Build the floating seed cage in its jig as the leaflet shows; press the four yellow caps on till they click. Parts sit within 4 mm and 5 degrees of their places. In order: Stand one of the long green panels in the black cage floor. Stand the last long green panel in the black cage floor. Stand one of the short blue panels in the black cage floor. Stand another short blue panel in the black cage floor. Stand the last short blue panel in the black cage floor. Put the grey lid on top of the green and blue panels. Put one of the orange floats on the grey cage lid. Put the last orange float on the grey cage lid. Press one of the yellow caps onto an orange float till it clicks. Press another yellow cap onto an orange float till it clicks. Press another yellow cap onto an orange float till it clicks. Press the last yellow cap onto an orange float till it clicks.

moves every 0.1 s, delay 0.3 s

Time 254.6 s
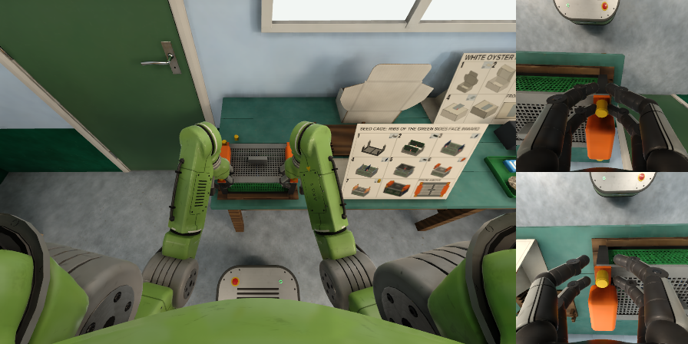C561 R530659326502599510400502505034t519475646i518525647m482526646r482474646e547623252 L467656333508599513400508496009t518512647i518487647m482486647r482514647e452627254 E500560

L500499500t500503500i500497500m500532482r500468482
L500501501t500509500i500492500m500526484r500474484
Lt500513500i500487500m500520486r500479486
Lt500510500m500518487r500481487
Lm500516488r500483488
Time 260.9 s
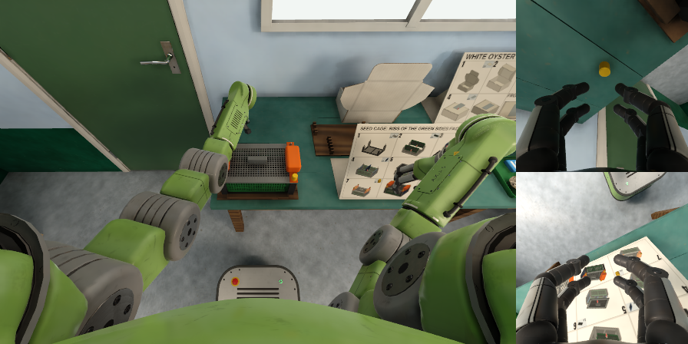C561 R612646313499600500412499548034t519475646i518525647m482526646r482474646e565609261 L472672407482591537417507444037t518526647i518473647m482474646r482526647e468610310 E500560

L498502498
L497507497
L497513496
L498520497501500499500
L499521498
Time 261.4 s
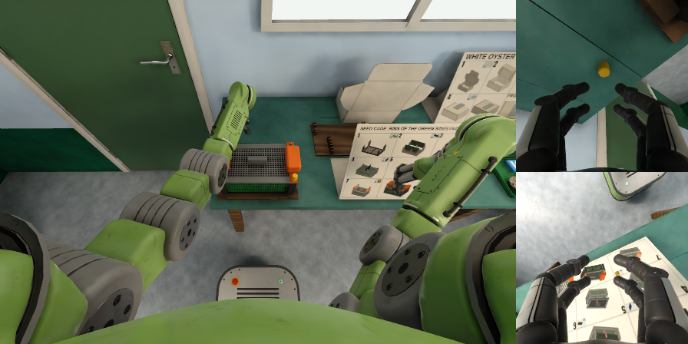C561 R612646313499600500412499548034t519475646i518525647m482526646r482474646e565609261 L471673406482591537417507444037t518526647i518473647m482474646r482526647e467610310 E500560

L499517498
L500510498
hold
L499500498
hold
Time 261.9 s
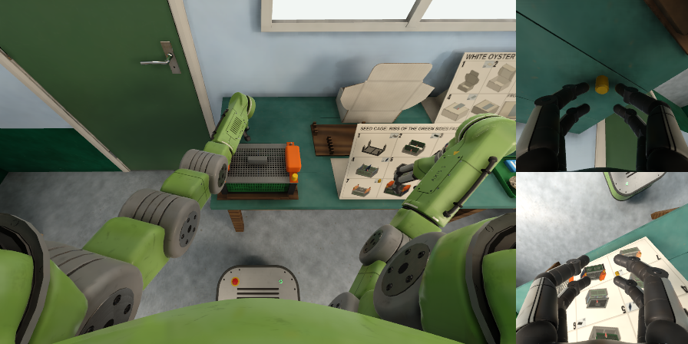C561 R612646313499600500412499548034t519475646i518525647m482526646r482474646e565609261 L471682406483591538417508444037t518526647i518473647m482474646r482526647e467611310 E500560

hold
Lt500494500i500506500m500505500r500494500
Lt500489500i500512500m500511500r500488500
Lt500488500i500513500m500512500r500487500
Lt500498500i500502499m500505500r500498499
Lt500493498i500511496m500510497r500490496
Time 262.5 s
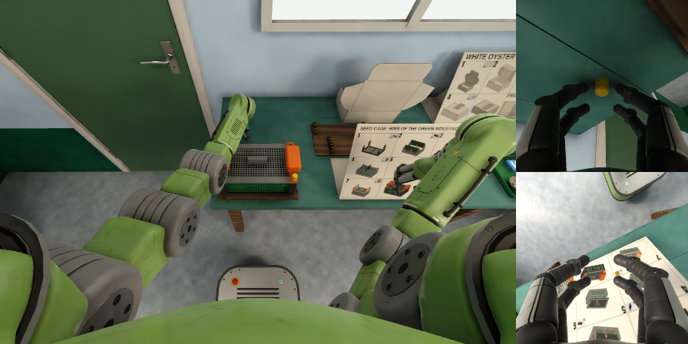C561 R612646313499600500412499548034t519475646i518525647m482526646r482474646e565609261 L471682406483591538417508444032t518524647i518476647m482475646r482524647e467611310 E500560

Lt500485493i500523489m500520491r500479490
Lt500475488i500534482m500531483r500467483
Lt500475488i500533482m500526485r500473485
L499496498t500476488i500532483m500521488r500479488
L499490499t500478489i500531484m500520489r500481489
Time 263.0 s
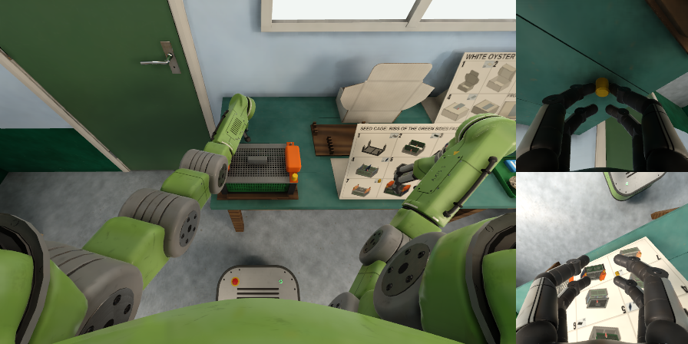C561 R612646313499600500412499548034t519475646i518525647m482526646r482474646e565609261 L471682406483591538417508444013t518515646i518486645m482494642r482505642e467611310 E500560

L502478497500501500500t500479490i500530485m500519490r500482490
L507463494500502500500i500529486m500518491r500483491
L519454488499505500500t500480491i500528486m500517491
L533449482499510500500t500481491m500516491r500484491
L545449476499513500500t500482492i500527487m500515492r500485492
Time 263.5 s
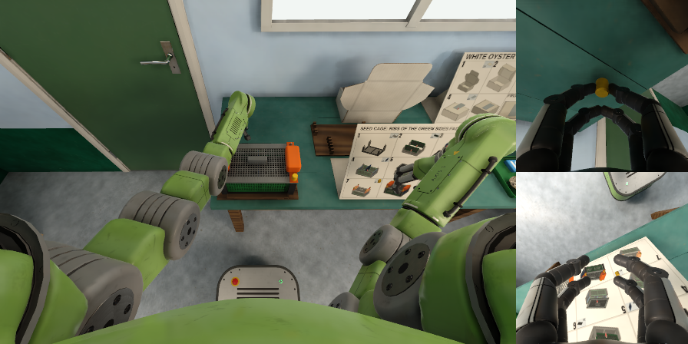C561 R612646312499600500412499548034t519475646i518525647m482526646r482474646e565609261 L473674405484591538416508446013t518514646i518486646m482494642r482504642e467613307 E500560

L552449473499514500500i500526488
L555457472498515500500t500483492i500525488m500514493r500486493
L555469471498515500500
L554482470499515500500r500487493
L553491470500516500500m500513493
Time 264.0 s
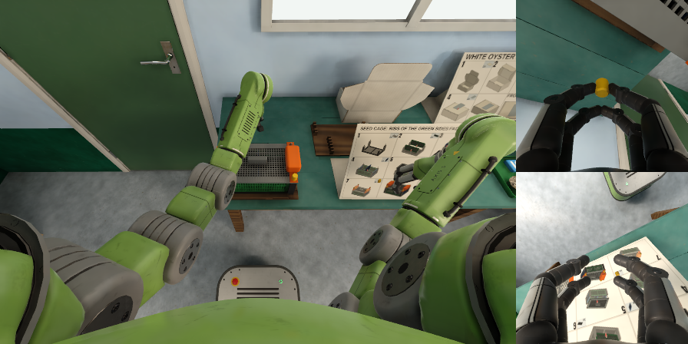C561 R612646313499600500412499548034t519475646i518525647m482526646r482474646e565609261 L497648394493591540406508466013t518514646i518485646m482494643r482505642e475613300 E500560

L551497472500515500500t500483493i500524489
L546499476501513500500
L535503482501510500500
L518508490500506500500
L506508496t500484493i500523490m500512494r500488494
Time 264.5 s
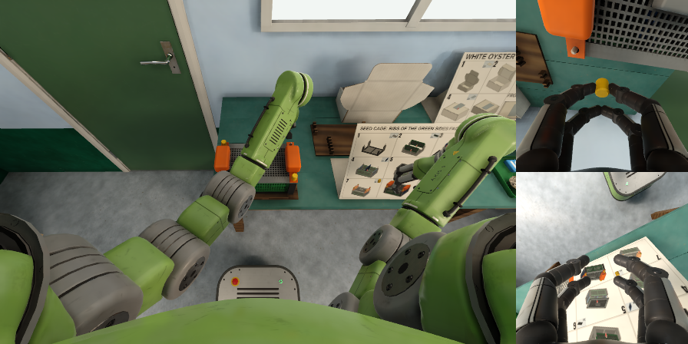C561 R611646313499600500412499548034t519475646i518525647m482526646r482474646e565609261 L524643381503591541401507491013t518514646i518485646m482494643r482505642e486613293 E500560

L500504498500501499500i500522490m500511494
Lt500485493m500511495r500489495e499493499
Li500521491m500510495r500490495
hold
hold
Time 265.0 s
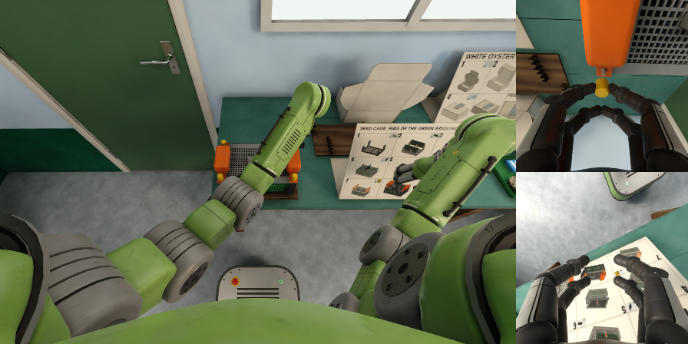C561 R611646313499600500412499548034t519475646i518525647m482526646r482474646e565609261 L531646377506591541400507499013t518514646i518485646m482494643r482505642e487614291 E500560

hold
hold
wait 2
L498500497
L497502496500500501500
L497505497
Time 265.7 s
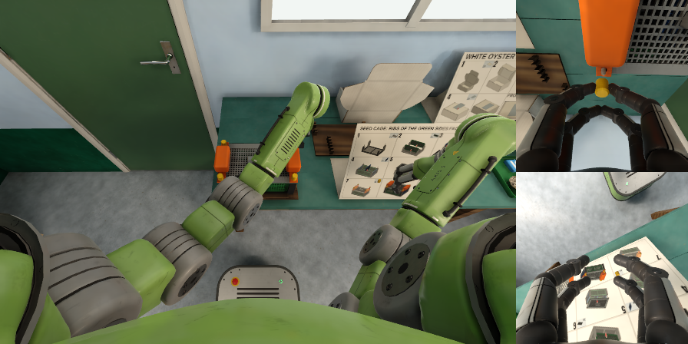C561 R611646313499600500412499548034t519475646i518525647m482526646r482474646e565609261 L531646377506591541400507499013t518514646i518485646m482494643r482505642e487614291 E500560

L497507498
L498510498
L498512498
L499513498
L499511499
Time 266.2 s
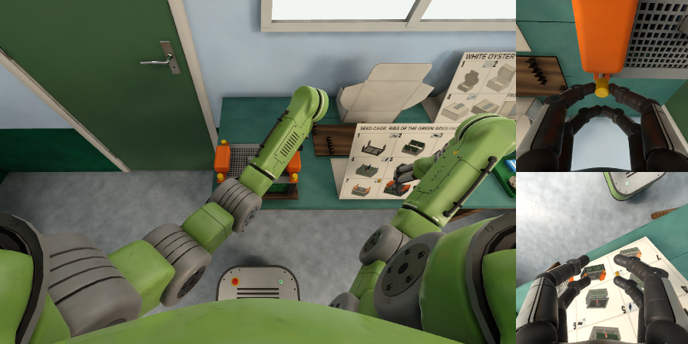C561 R611646313499600500412499548034t519475646i518525647m482526646r482474646e565609261 L530650376505591541400506499013t518514646i518485646m482494643r482505642e486615290 E500560

L498512499
L498512499
L498512499499500500500i499522490m500511494r500489494
L498510499t501485493i499523490m500512494r500488494
L498506499t501484493i499524489m500514493r500486493
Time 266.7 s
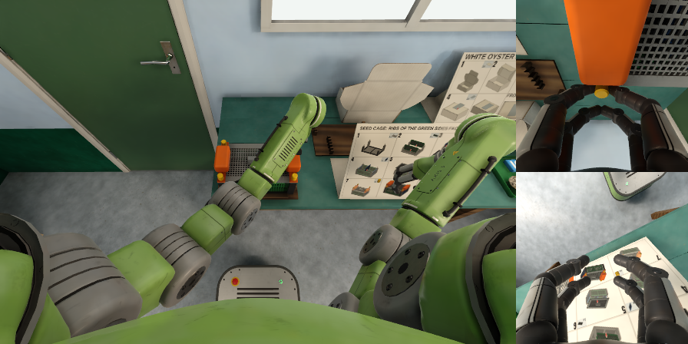C561 R611646313499600500412499548034t519475646i518525647m482526646r482474646e565609262 L531654377506591541400507499013t518514646i518485645m482494643r482505642e486617290 E500560

L498502499t501483492i499525488m500515492r500485492
L498499499t500482492i499526488m500516492r500484492
L498496499i499526488
L498496499
hold
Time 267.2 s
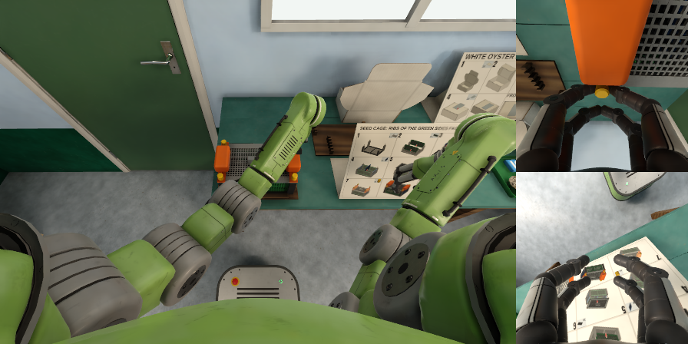C561 R611646313499600500412499548034t519475646i518525647m482526646r482474646e565609261 L531653376506592540400507498012t519514646i518485645m482494643r482504642e486616290 E500560

Lt500483492i499526488m500515492r500486492
Lt500484493i499525489m500514493r500487493
hold
L499497498t500485493i499524489m500513493r500488493
Li499523489m500512494r500489494
Lt500485494i499522490
Li499522490m500511495r500490495
Lt500486494i499522490
Lt500489495i499516493m500508496r500492496
L499500499t500496499i500506498m500503499r500497499
L498502499t500501500i500499500m500499500r500501500
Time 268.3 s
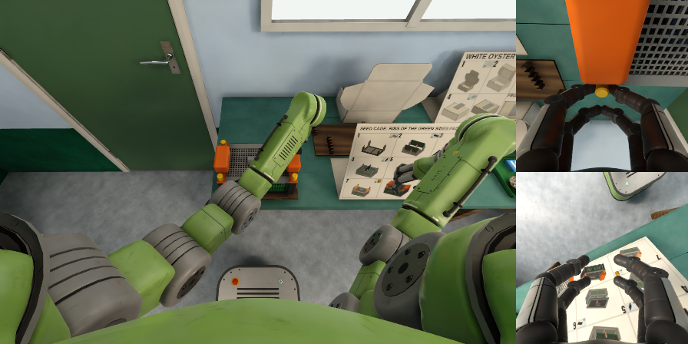C561 R611646313499600500412499548034t519475646i518525647m482526646r482474646e565609261 L531653376506591541400507498014t518515647i518485646m482493643r482505643e486617289 E500560

L498502498t500501500m500499500r500501500
Lt500502500i500498500m500498500r500502500
Lt500502500i500498500m500498500r500502500
Lt500506500i500495500m500493501r500508501
L499499499t500508500i500490500m500487502r500515502
Lt500507500i500493500m500487502r500515503
Li500496500m500490502r500512502
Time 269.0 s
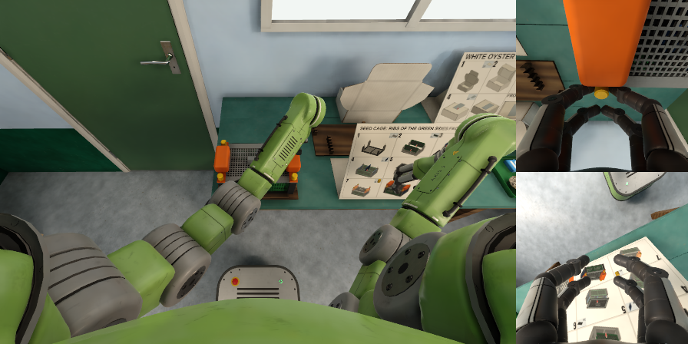C561 R611646313499600500412499548034t519475646i518525647m482526646r482474646e565609261 L530654376505591540400507498019t518517647i518482647m482490644r482507643e485617290 E500560

Lt500502500m500494502
Lr500504501
Lm500498500
Lm500499500
hold
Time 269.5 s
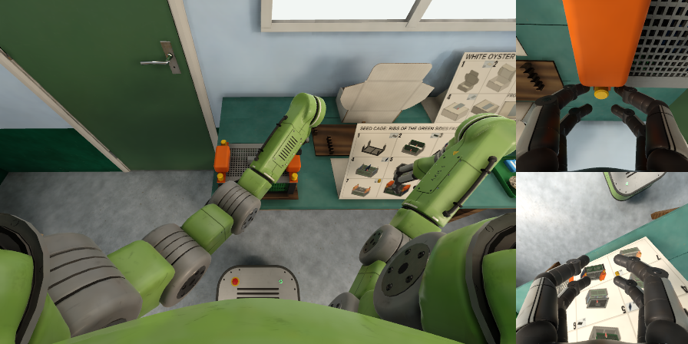C561 R611646313499600500412499548034t519475646i518525647m482526646r482474646e565609261 L531654376505591540400507498035t518525647i518474647m482475647r482525646e486617290 E500560

L499498499t500502500i500498500m500497500r500503500
L499493499t500508500i500492500m500492500r500508500
L498486498t500512500i500488500m500487500r500512500
L493472498
L485460497499499500500r500507500
L472453495499497500500
L461453493498496500500
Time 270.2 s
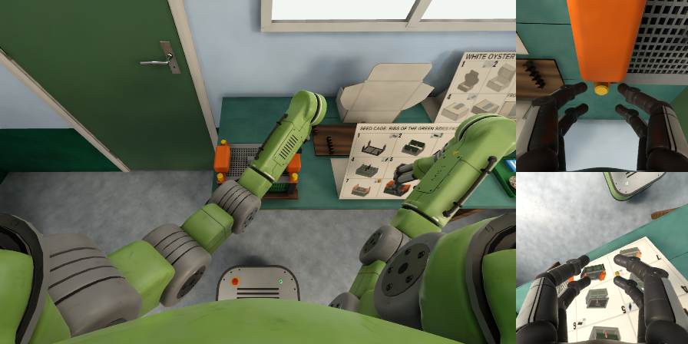C561 R611646313499600500412499548034t519475646i518525647m482526646r482474646e565609261 L530650376506591540400507499052t518534647i518467647m482467647r482533647e485615290 E500560

L453460490497496500500
L449469489497496500500
L446483488497495500500
L445492487497495500500
L444497486497495500500
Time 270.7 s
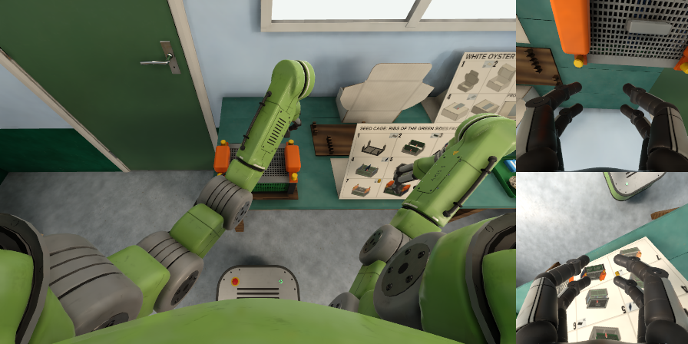C561 R611646313499600500412499548034t519475646i518525647m482526646r482474646e565609261 L509626372504592538401508493059t518538647i518463647m482462647r482538647e477611290 E500560

L444499486497495500500
L442500484497495500500
L440501483497495501500
L440501483497496501500
L439501482497496500500
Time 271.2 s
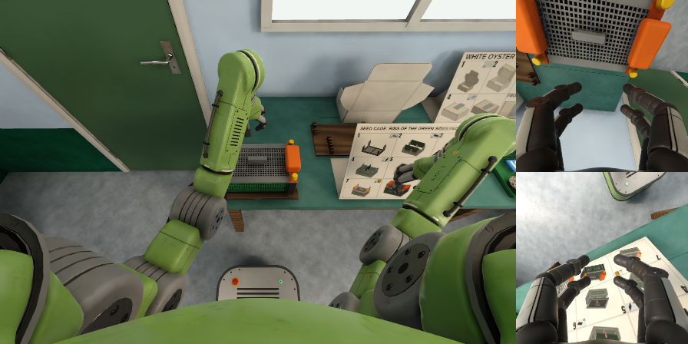C561 R612646313499600500412499548034t519475646i518525647m482526646r482474646e565609261 L480624365503594535402509484059t518538647i518462647m482462647r482538647e463613282 E500560

L438501479497495500500
L437501477497495501500
L440501477497496501500
L446501479498496500500
L463506486
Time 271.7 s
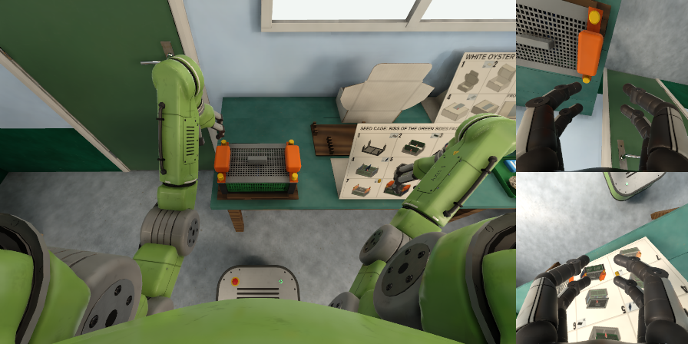C561 R612646313499600500412499548034t519475646i518525647m482526646r482474646e566609261 L447625355501595531403508476059t518538647i518462647m482462647r482538647e451613272 E500560

L481512493499498501500
L492514498
L497512500
L500508499
Le501493495
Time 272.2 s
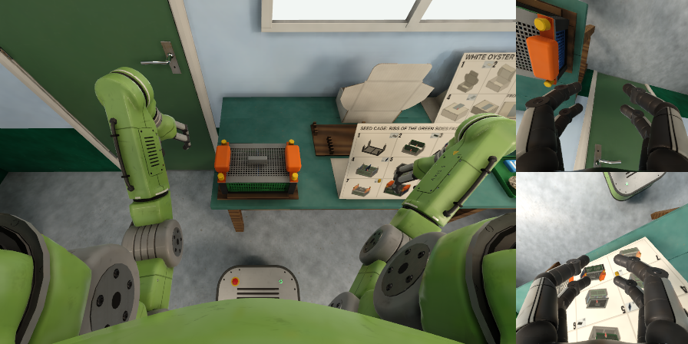C561 R612645313499600500412499548034t519475646i518525647m482526646r482474646e566609262 L431629349499596529404508472059t518538647i518462647m482462647r482538647e446616268 E500560

hold
L499499499
hold
hold
hold
